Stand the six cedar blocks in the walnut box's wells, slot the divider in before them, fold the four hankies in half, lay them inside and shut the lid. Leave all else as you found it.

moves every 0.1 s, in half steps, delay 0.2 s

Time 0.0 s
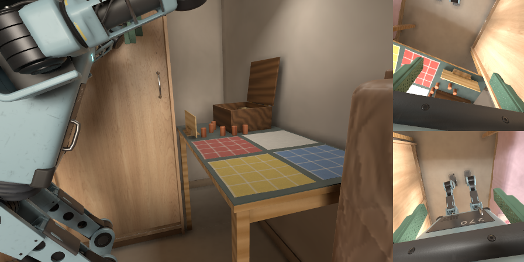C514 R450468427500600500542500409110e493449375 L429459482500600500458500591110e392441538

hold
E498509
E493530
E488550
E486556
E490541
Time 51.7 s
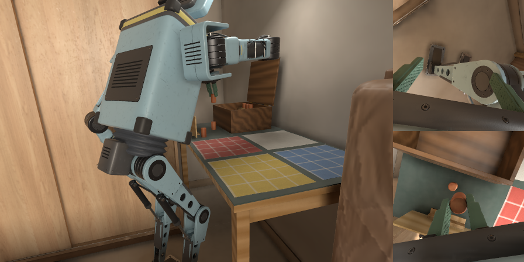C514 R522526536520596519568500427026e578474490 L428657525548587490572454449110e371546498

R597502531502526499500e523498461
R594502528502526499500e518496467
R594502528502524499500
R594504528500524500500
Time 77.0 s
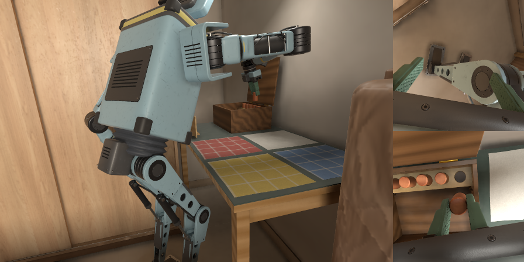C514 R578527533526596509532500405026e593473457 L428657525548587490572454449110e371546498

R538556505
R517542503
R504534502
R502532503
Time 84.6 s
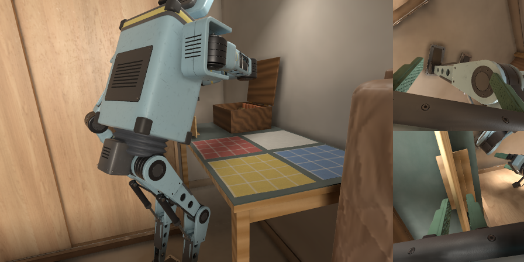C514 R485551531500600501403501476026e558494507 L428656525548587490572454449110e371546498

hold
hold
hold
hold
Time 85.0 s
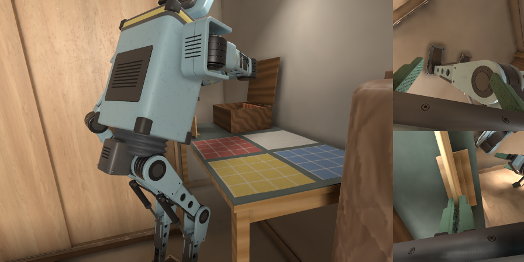C514 R485551531500600501403501476005e558494507 L428656525548587490572454449110e371546498

hold
R500486500
R500470500
R500464500
R499464498
R499464498
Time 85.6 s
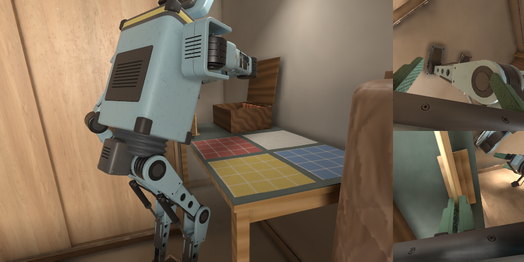C514 R485547531500600501403500476005e559492507 L428656525548587490572454449110e371546498

R505464504
R533458515
R566448529
R582444532e549460462
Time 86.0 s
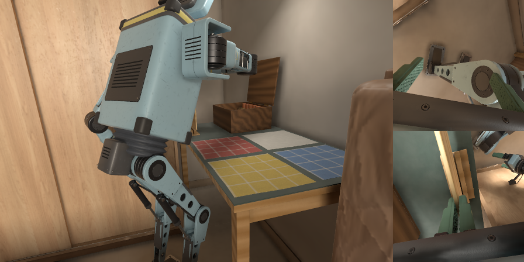C514 R486540532500600501403501475005e559488508 L428656525548587490572454449110e371546498

R581446530
R581446530
R583444529
R582444532
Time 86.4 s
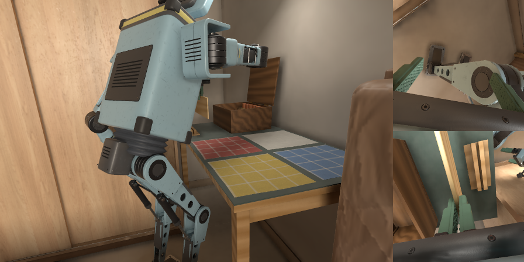C514 R503528538500600501403500476005e568481501 L428656525548587490572454449110e372545498

R581450533
R584470531
R590492529
R592502527
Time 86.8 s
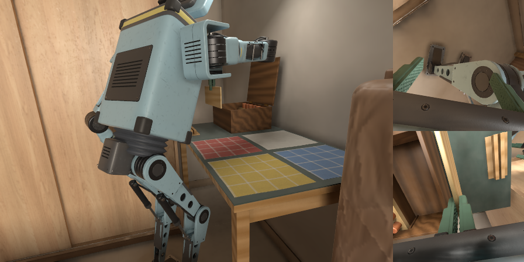C514 R520517545500600500403500475005e575475493 L428656525548587490572454449110e372545498

R590500526
R589498527
R589498527
R590498526
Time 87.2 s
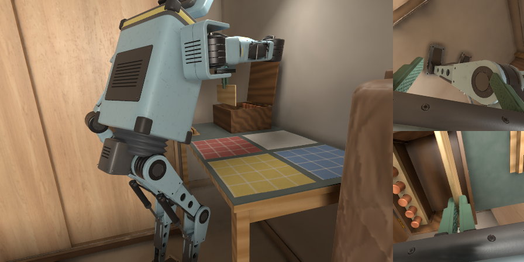C514 R540517551500600500403500476005e580476487 L428656525548587490572454449110e372545498

R592498527
R592498527
R588498525
R562504517
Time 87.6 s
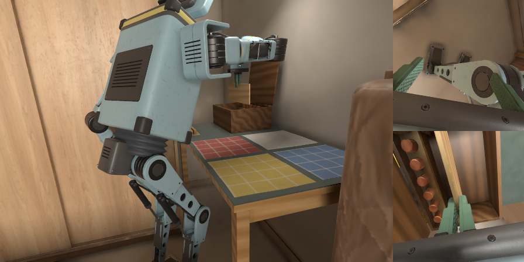C514 R560517557500600500403500476005e582476484 L428656525548587490572454449110e372545498

R533510508
R518514504
R518512504
R510508503
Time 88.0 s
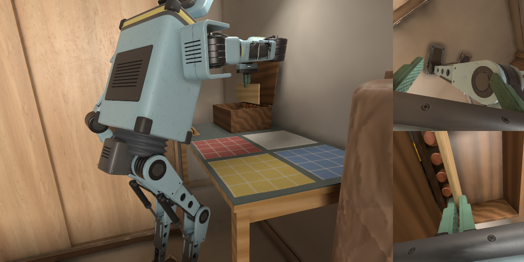C514 R571518560500600500403500476005e582476484 L428656525548587490572454449110e372545498

hold
R500500500
hold
R500500500
R500506500
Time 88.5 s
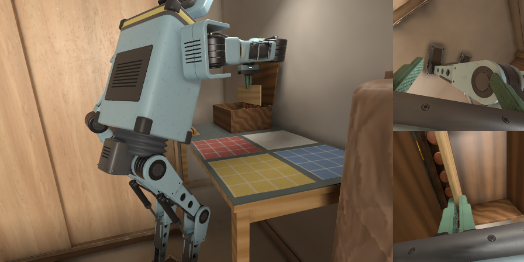C514 R573519560500600501403501476005e582477484 L428656525548587490572454449110e372545498

R498514501
R499518498
R499518498
R500518500500502500500
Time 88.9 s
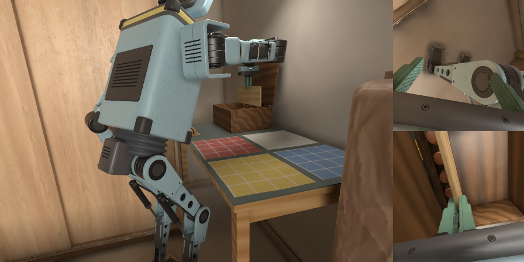C514 R573522560500600500403501476005e582477484 L428656525548587490572454449110e372545498

R498518501
R498516501
R500516500
R500518500
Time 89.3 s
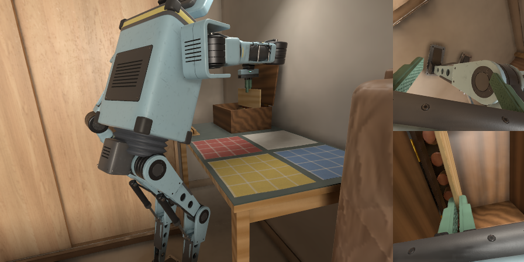C514 R573526560500600500403500476005e582479484 L428656525548587490572454449110e372545498

R498518501
hold
hold
hold
